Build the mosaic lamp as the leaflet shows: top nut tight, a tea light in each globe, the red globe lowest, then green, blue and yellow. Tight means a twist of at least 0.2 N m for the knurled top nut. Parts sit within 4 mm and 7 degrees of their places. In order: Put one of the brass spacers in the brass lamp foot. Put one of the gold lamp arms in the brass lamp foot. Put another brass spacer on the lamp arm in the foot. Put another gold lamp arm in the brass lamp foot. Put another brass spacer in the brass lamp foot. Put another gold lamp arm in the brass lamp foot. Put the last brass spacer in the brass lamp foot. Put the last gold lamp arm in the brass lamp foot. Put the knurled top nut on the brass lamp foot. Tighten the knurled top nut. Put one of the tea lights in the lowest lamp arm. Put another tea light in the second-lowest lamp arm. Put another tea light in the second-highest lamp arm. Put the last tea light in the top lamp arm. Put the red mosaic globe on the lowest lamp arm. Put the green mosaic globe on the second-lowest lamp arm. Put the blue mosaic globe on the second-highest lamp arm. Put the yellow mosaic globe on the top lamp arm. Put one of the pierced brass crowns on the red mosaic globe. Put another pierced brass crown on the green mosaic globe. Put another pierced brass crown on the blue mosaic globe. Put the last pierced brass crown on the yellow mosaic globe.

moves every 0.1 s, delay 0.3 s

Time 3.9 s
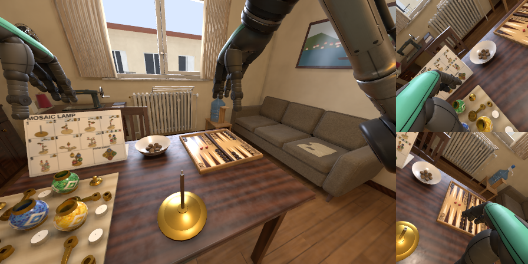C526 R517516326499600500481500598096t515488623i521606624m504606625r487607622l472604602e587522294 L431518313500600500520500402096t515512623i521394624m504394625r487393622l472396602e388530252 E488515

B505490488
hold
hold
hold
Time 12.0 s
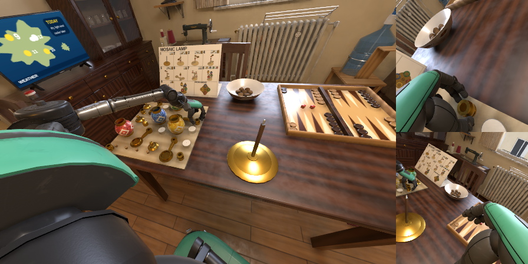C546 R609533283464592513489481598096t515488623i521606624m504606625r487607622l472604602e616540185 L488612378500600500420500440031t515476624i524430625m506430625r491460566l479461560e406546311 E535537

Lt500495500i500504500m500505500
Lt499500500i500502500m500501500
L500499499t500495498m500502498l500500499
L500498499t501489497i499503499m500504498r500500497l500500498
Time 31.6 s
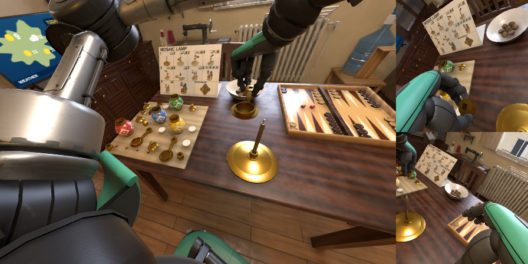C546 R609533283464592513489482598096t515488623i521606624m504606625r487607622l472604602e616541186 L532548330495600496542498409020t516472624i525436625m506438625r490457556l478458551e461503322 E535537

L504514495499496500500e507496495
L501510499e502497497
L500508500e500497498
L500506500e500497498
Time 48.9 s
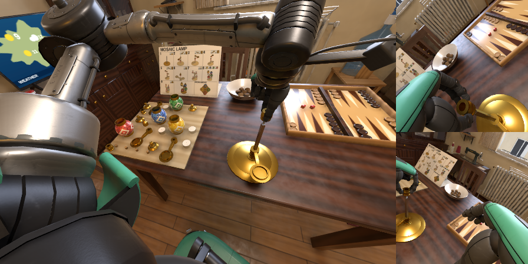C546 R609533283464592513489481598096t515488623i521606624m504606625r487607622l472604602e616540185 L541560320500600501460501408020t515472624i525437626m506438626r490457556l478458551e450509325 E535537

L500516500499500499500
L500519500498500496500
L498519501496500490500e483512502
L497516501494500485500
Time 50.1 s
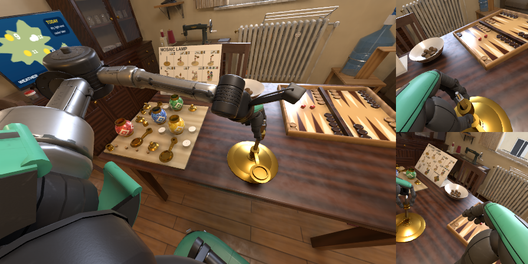C546 R609533283464592513489481598096t515488623i521606624m504606625r487607622l472604602e616540185 L540581320534593486460500408020t515473624i524437626m506438625r490457556l478458551e431526326 E535537

L501518500t502487496i498509497m500506497
L501512500t502486496m500507497
L500506499
Lm500506498
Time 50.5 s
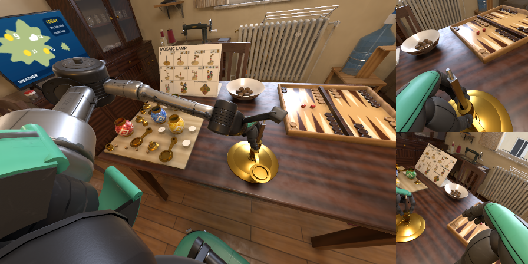C546 R609533283464592513489482598096t515488623i521606624m504606625r487607622l472604602e616540185 L540593320536592484460500408020t515472625i524437626m506437625r490457556l478458551e431530326 E535537

hold
hold
Lt501493499i499504499m500503499
Lt501500500i500501500m500501500
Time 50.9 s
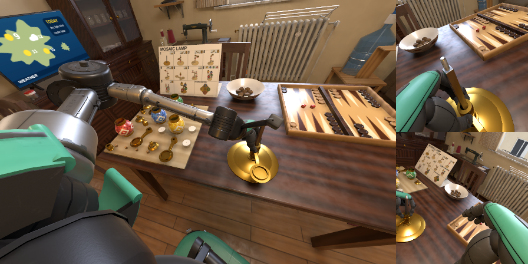C546 R609533283464592513489481598096t515488623i521606624m504606625r487607622l472604602e616540185 L540596320536592485460500408020t515473624i524437626m506437625r490457556l478458551e432532327 E535537

Lt500501500i500499500m500499500
Lt500502500i500499500m500498500
Lt500502500i500498500m500497500
L500500500t500503500i500497500m500497500
Lt500507500i500490499m500491500r500502504l500502503
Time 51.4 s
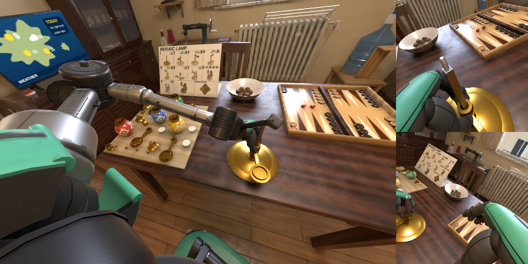C546 R609533283464592513489481598096t515488623i521606624m504606625r487607622l472604602e616540185 L540596320536592484460500408023t515474625i524436626m506437625r490457556l478458551e432532327 E535537

Lt500505500r500501504l500501503
Lr500502507l501502506
Li500499500l500500503
Lt501500500r500501505l500500503
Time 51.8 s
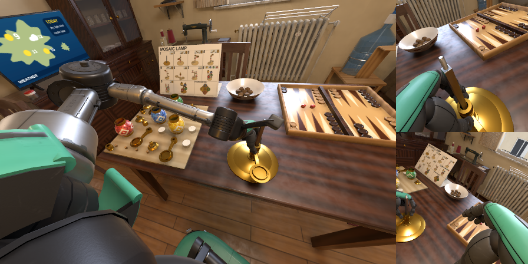C546 R609533283464592513489481598096t515488623i521606624m504606625r487607622l472604602e616540185 L540596320536592484460500408032t514478625i524431626m506431625r490458557l478459552e432532327 E535537

Lr500500502l500500502
L498496501r500500502
L495490501
L493483502l501500501
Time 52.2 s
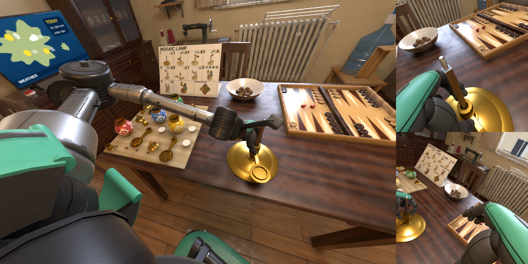C546 R609533283464592513489481598096t515488623i521606624m504606625r487607622l472604602e616540185 L540596320536592484460500408040t515481624i524426625m506426625r490460564l478460557e432532327 E535537

L491479504
L486473506500502501500l500501501
L480465509500504501500l500501501
L474460512501506501500
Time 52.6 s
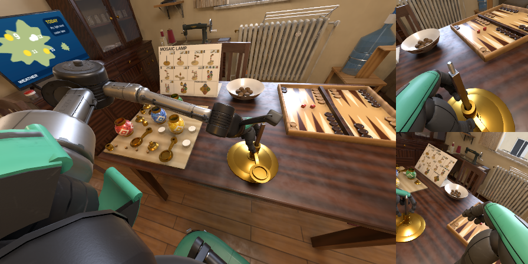C546 R609533283464592513489481598096t515488623i521606624m504606625r487607622l472604602e616540185 L538591321536592485460500408040t515481624i524426625m506426625r490460566l479460559e428530325 E535537

L468460514501509502500
L462464516501512503500
L458468518501515503500
L455474520502518503500
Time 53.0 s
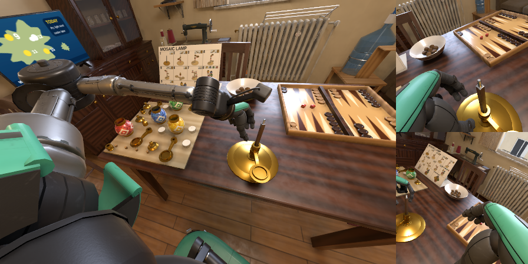C546 R609533283464592513489481598096t515488623i521606624m504606625r487607622l472604602e616540185 L530579324535592483456500410040t515481624i524426625m506426625r490460566l479461560e417528320 E535537

L452481522502521503500
L450489523503523503500
L449496523504525504500
L450502522504526504500
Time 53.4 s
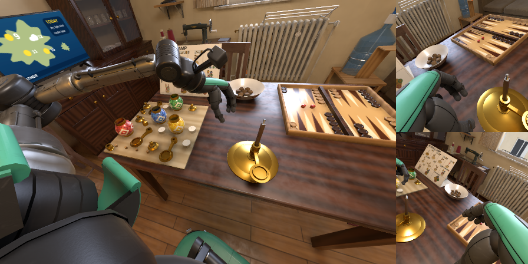C546 R609533283464592513489481598096t515488623i521606624m504606625r487607622l472604602e616540185 L513565332527594479438500421040t515481624i524426625m506426625r490460566l479461560e401531308 E535537

L451506521504527503500e493507489
L452510521505527503500e497506494
L452515522505528503500e499504498
L452518522505528502500e501500501
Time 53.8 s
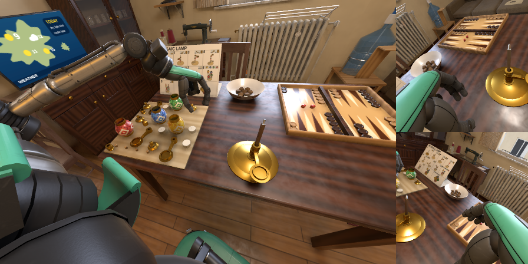C546 R609533283464592513489481598096t515488623i521606624m504606625r487607622l472604602e616540185 L491563341515596477415501448040t515481624i524426625m506426625r490460566l479461560e393535298 E535537

L452521521506528501500e504499504
L453523520506528501500e505498506
L454526519506527501500
L456529518506527501500
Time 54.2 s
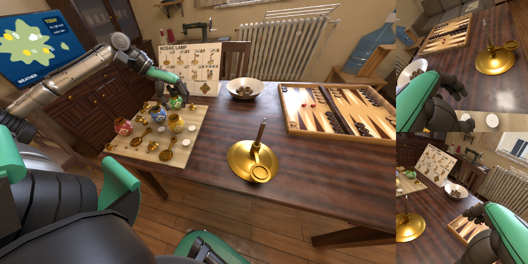C546 R609532282464592513489481598096t515488623i521606624m504606625r487607622l472604602e616540185 L470568350504598481401501485040t515481624i524426625m506426625r490460566l479461560e392536296 E535537

L457531517505527500500
L458532516505527499500
L458535516505526499500
L460536515505525499500
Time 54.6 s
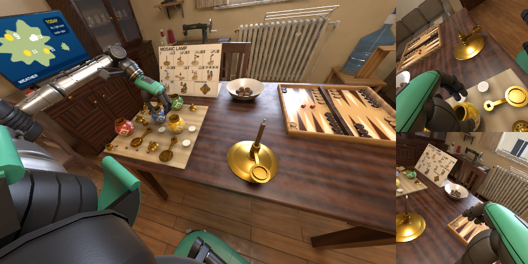C546 R609533283464592513489481598096t515488623i521606624m504606625r487607622l472604602e616540185 L451579359498599489403501525040t515481624i524426625m506426625r490460566l479461560e394536299 E535537

L465536514504523499500
L473533511503518499500
L483527507502512500500e515499515
L491518504502507501500
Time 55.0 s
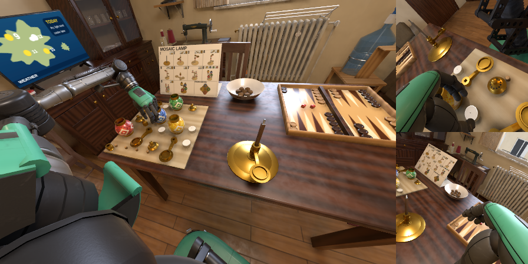C546 R609533283464592513489481598096t515488623i521606624m504606625r487607622l472604602e616540185 L433593366499600497419501559040t515481624i524426625m506426625r490460566l479461560e399535306 E535537

L496507502
hold
L500500500500500500500
hold
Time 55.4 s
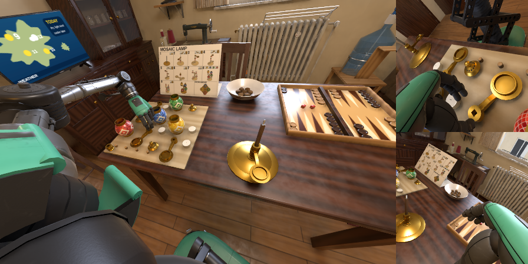C546 R609533283464592513489481598096t515488623i521606624m504606625r487607622l472604602e616540185 L425605370500600500432500573040t515481624i524426625m506426625r490460566l479461560e405535312 E535537

hold
L500508501
L500516501
L500519501
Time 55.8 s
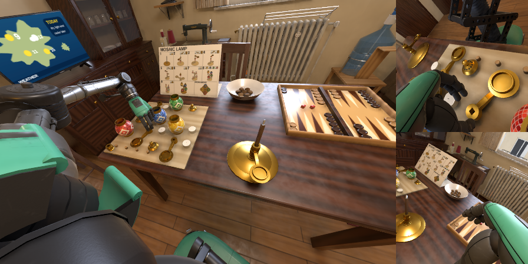C546 R609533283464592513489481598096t515488623i521606624m504606625r487607622l472604602e616540185 L425605370500600500432500573040t515481624i524426625m506426625r490460566l479461560e406535312 E535537

L500516501
L500509500
hold
L500500500
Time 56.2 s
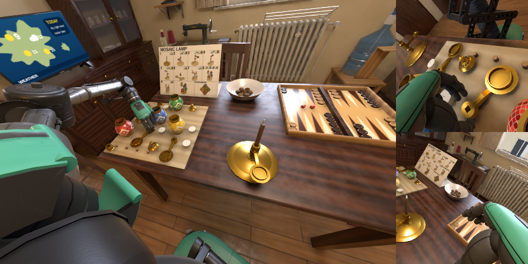C546 R609533283464592513489481598096t515488623i521606624m504606625r487607622l472604602e616540185 L425611370500600500432500573040t515481624i524426625m506426625r490460566l479461560e408536314 E535537

hold
hold
Lt500497500i500503500m500502500
Lt500495500i500505500m500505500
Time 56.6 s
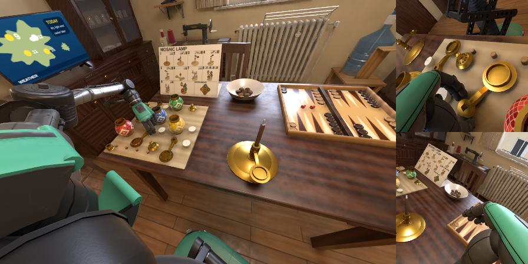C546 R609533283464592513489481598096t515488623i521606624m504606625r487607622l472604602e616540185 L425613370500600500432500573040t515481624i524426625m506426625r490460566l479461560e409537315 E535537

Lt500495500i500505500
Lt500495500i500505500m500505500
Lt500496500i500505500m500505500
Lt500496500i500505500m500505500
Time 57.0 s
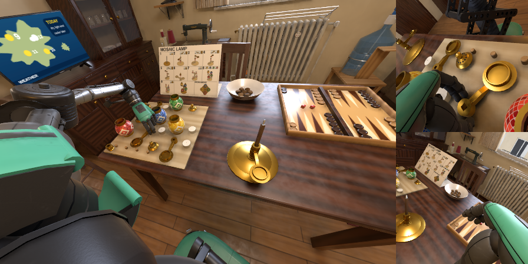C546 R609533283464592513489481598096t515488623i521606624m504606625r487607622l472604602e616540185 L425613370500600500432500573033t515477624i524430625m506429625r490460566l479461560e409537315 E535537

Lt500495500i500505500m500505500
Lt499500500i499500500m500505500
Li500500499m500502500
Lt501486496i499508498m500504498r500500499l500500499
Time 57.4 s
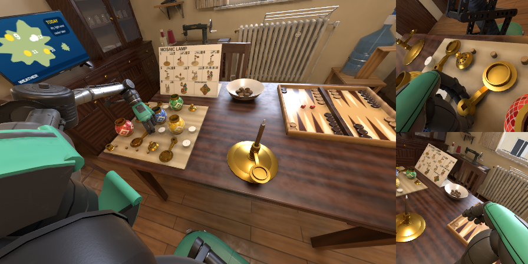C546 R609533283464592513489481598096t515488623i521606624m504606625r487607622l472604602e616540185 L425613371500600500432500573024t515474625i524434626m506435625r490460566l479461560e409537315 E535537

Lt502474491i498514496m500509495r500500497l501500497
Lt502474492
Lt503476492r500500497l501499497
Lm499509496r500500497
L500498499r500500497l500500498
L500497499r500500497l500500498
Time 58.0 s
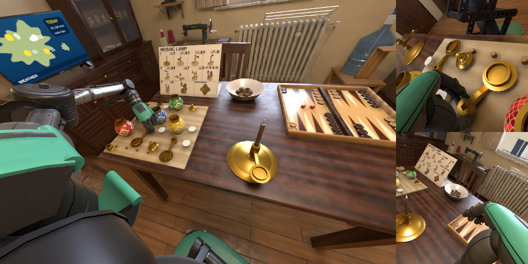C546 R609533283464592513489481598096t515488623i521606624m504606625r487607622l472604602e616540185 L425613370500600500432500573020t515472624i524436625m506438625r490460564l479461557e409537315 E535537

L500494500
L500490500r500499497l500499498
L500483500
L499479500
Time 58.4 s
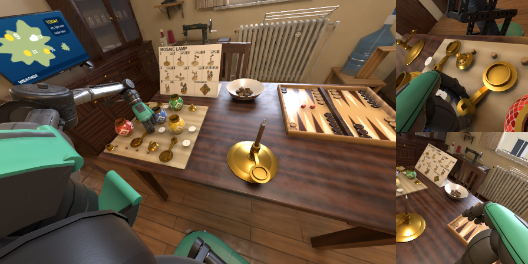C546 R609533283464592513489481598096t515488623i521606624m504606625r487607622l472604602e616540185 L425613370500600500432500573020t515471624i524435626m506438625r490460560l479460555e408537314 E535537

L500479500t503476492i498515495m500510496r499499499l500499498
L499482499t503473490i498517494m500511495
L500489499t504470488i498518493m500513494r500499499
Lt504469487i497519493r500499499
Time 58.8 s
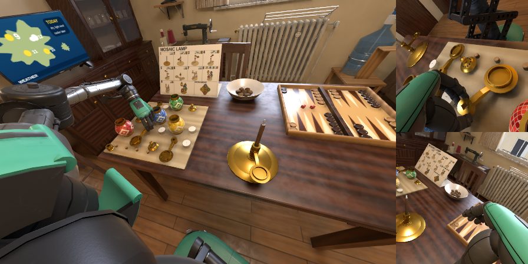C546 R609533283464592513489481598096t515488623i521606624m504606625r487607622l472604602e616540185 L425607370500600500432500574020t515471624i524435626m505438624r490459558l479459553e406536313 E535537

hold
Lr500499499
L501498500
L506491497499497500500
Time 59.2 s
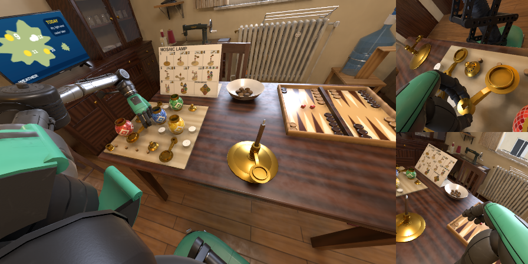C546 R609533283464592513489481598096t515488623i521606624m504606625r487607622l472604602e616540185 L425602370500600500432500574019t515471624i525436626m506438624r490458556l478459551e405535312 E535537

L514482494499493500500
L524476489499487501500
L534472485499482501500
L541471482499478500500
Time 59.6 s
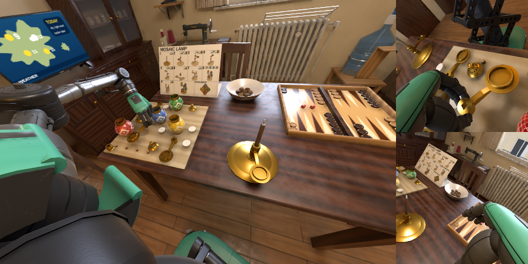C546 R609533283464592513489481598096t515488623i521606624m504606625r487607622l472604602e616540185 L427600369500600500430500571019t515471624i524435626m506438624r490457556l478459551e404535311 E535537

L544472481498477500500
L545474481498476500500
L546476481498476499500
L546476480498476499500
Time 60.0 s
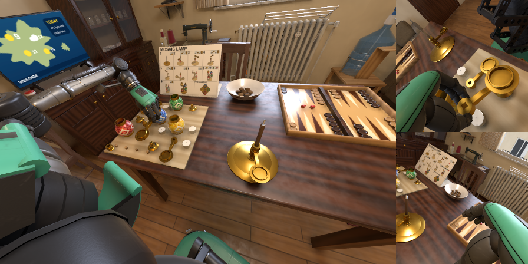C546 R609533283464592513489481598096t515488623i521606624m504606625r487607622l472604602e616540185 L441589363499600499413500550019t515471624i524435626m506438624r490457556l478459551e397535303 E535537

L547476480498475499500e494505490
L547477480498475499500t505470488i497520493e496504492
L547478479498475499500e498503496
L547478479499475498500
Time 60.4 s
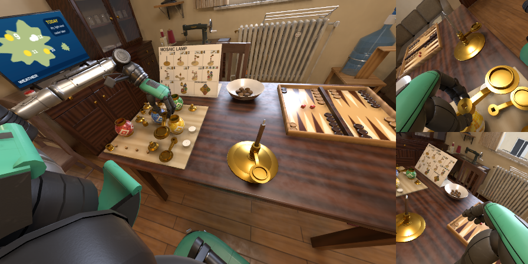C546 R609533283464592513489481598096t515488623i521606624m504606625r487607622l472604602e616540185 L461578355499600496402500517019t515470624i524435626m506438624r490457556l478459551e392536296 E535537

L546480479499475498500
L547481479498475498500
L548481479498475498500
L548481479499475499500
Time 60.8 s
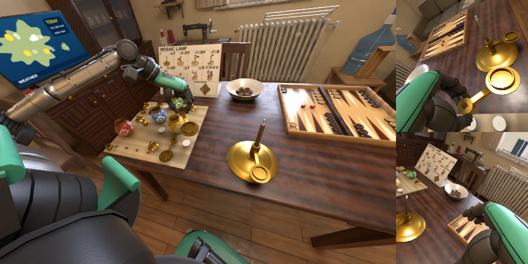C546 R609533283464592513489481598096t515488623i521606624m504606625r487607622l472604602e616540185 L481569346502600495402501481019t515471624i525435626m506438624r490457556l478459551e391537295 E535537

L547481479499474499500
L547482479499474498500
L548483479499474497500e542475534
L549485478499474497500e553469534
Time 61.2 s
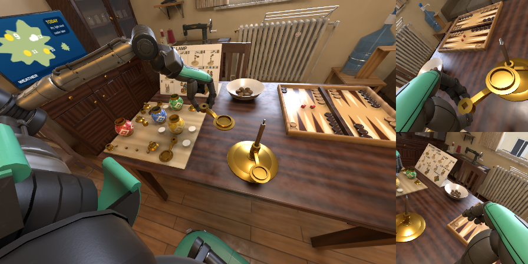C546 R609533283464592513489481598096t515488623i521606624m504606625r487607622l472604602e616540185 L501561337505600495415502447019t515471624i525435626m506438624r490457556l478459551e396533303 E535537

L549487478499474498500t506470488i495521492m500513495e562466531
L548492479499474498500e569469525
L545496480499476498500e567473517
L533505484500482498500e553483509
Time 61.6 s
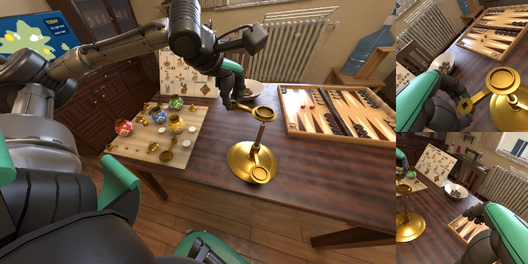C546 R609533283464592513489481598096t515488623i521606624m504606625r487607622l472604602e616540185 L522555328510599497441503419019t515471624i525435626m506438624r490457556l478459551e414523317 E535537

L521511490500488498500e535492504
L510513496500494499500t501469488i498521492m500511495
L503511499
L500509500
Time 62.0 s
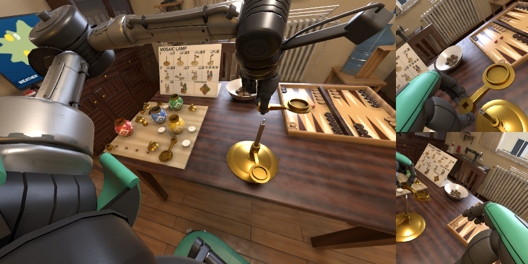C546 R609533283464592513489481598096t515488623i521606624m504606625r487607622l472604602e616540185 L538555321512599500468504405019t519471624i523435626m506439625r490457556l478459551e440511325 E535537

L499507499
hold
L500501500
hold
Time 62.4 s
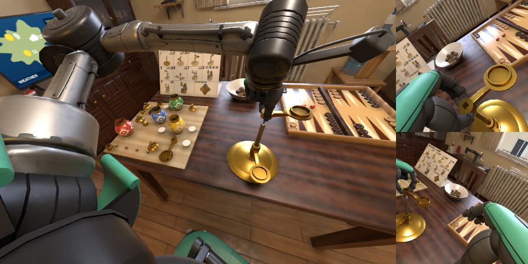C546 R609533283464592513489481598096t515488623i521606624m504606625r487607622l472604602e616540185 L540560320512599500471503404019t518471624i523435626m506439625r490457556l478459551e446512326 E535537

Lt501469488
hold
L499499499500504498500
L498500499501507497500
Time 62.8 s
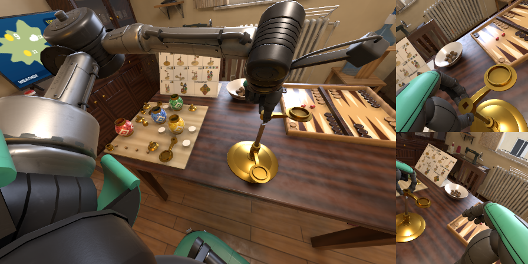C546 R609533283464592513489481598096t515488623i521606624m504606625r487607622l472604602e616540185 L540561320513599500471504404019t518471624i523435626m506439625r490457556l478459551e446512326 E535537

L498505500501506498500
L499509500
L500511500
L500512500
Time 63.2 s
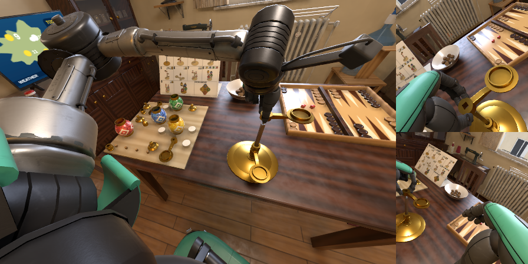C546 R609533283464592513489481598096t515488623i521606624m504606625r487607622l472604602e616540185 L540561320515599500465505406019t516471624i524435626m506438625r490457556l478459551e443514326 E535537

L500512500
L500511500
L500507499
Lt501470488
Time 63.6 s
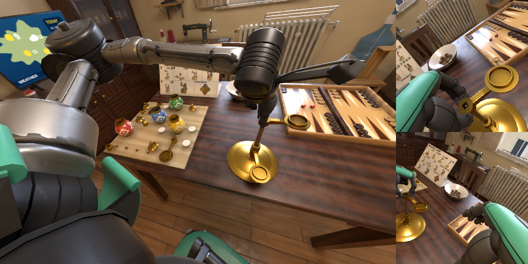C546 R609533283464592513489481598096t515488623i521606624m504606625r487607622l472604602e616540185 L539566320515599500464505407019t516471624i524435626m506438625r490457556l478459551e442516327 E535537

hold
L499499499
L499500499t501473490i498519493m499511495
L499507500499500498500t501478492i498516494m499508496e496502500
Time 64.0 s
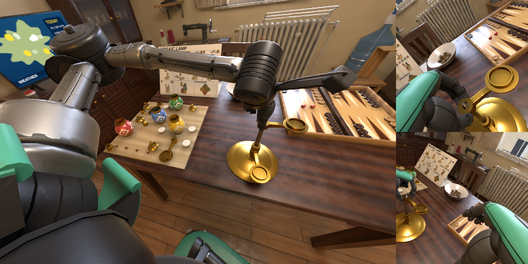C546 R609533283464592513489481598096t515488623i521606624m504606625r487607622l472604602e616540185 L540569320515599500464505407019t516471624i524435626m507438625r490457556l478459551e443517327 E535537

L499515500497500495500t500481494i497515495m500507497e492507500
L498520501494500491500t500484495i497513495m500505498
L497521502492501488500t500486497i498513496m500505499
L497524502492501488500t501487497i498512496m500504499
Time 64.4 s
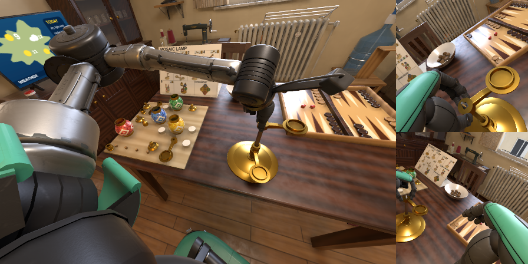C546 R609533283464592513489481598096t515488623i521606624m504606625r487607622l472604602e616540185 L540572320518598498464505407019t515471624i524435626m506438625r490457556l478459551e441518327 E535537

L497527501494500490500m500503499
L498528500496500494500t501487497i498511497
L500526499i499510497e497510501
L500521499500500499500t500488497e502506501
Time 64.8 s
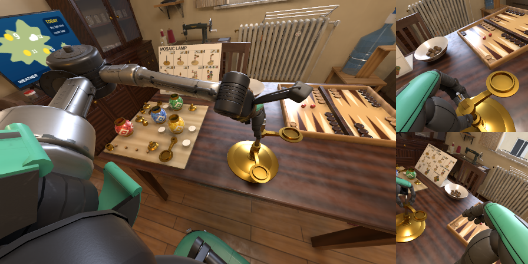C546 R609533283464592513489481598096t515488623i521606624m504606625r487607622l472604602e616540185 L539580320532594488464501407020t515472625i524435626m506438625r490457556l478459551e434525326 E535537

L500514499
L500507499t501489497i498510497m501502500
hold
hold
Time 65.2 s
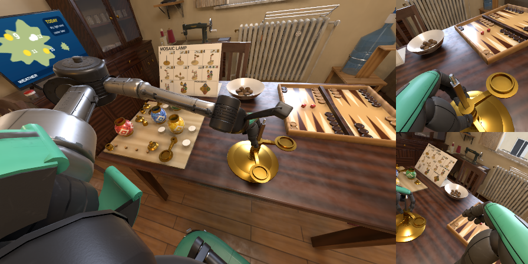C546 R609533283464592513489481598096t515488623i521606624m504606625r487607622l472604602e616540185 L539590320535593487464500407020t515472625i524435626m506438625r490457556l478459551e432530326 E535537

hold
L500500499500496500500
L499500499500492500500
hold
L500500499500498500500
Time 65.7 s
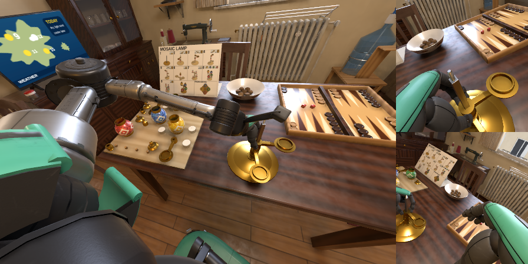C546 R609533283464592513489481598096t515488623i521606624m504606625r487607622l472604602e616540185 L539591320535593487464500407021t515472624i524435626m507437625r490457556l478459551e432531327 E535537

hold
hold
Lt502492498i499508498
Lt501497500i500503500m500501500
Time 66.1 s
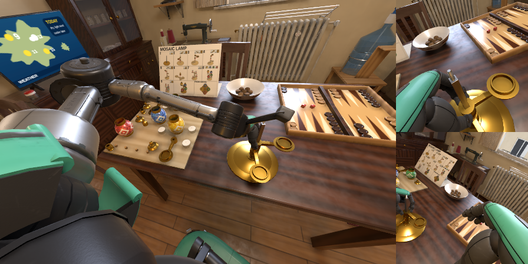C546 R609533283464592513489481598096t515488623i521606624m504606625r487607622l472604602e616540185 L539591320536593489471500404021t515472624i524435626m507437625r490457556l478459551e434531327 E535537

Lt500501500i500499500m500499500
Lm500498500
Lt500502500i499498500m500498500
Lt500502500i500498500m500497500
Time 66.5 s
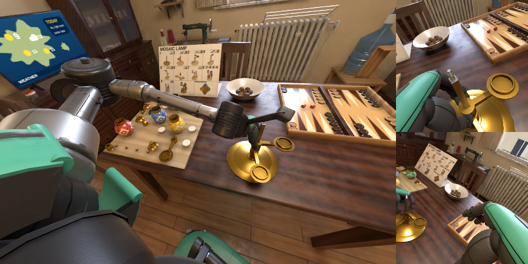C546 R609533283464592513489481598096t515488623i521606624m504606625r487607622l472604602e616540185 L539591320536593489471500404022t515473625i525434626m507437625r490457556l478459551e435531327 E535537

Lt500505500i500495500m500493500r500501501l500501501
Lt500507500i500493499m500491500r500501502l501503503
Lr500502506l500502505
Lr500501504l500501504
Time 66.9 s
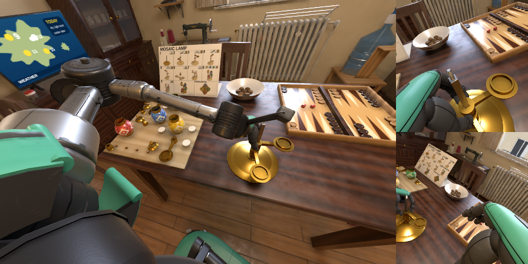C546 R609533283464592513489481598096t515488623i521606624m504606625r487607622l472604602e616540185 L539591320536593489471500404027t515475625i524432626m507434625r490457556l478459551e434531327 E535537

hold
Lr500500502l500499503
L498499501i500501500l501500504
L490497505500498500500r500500502l501500502
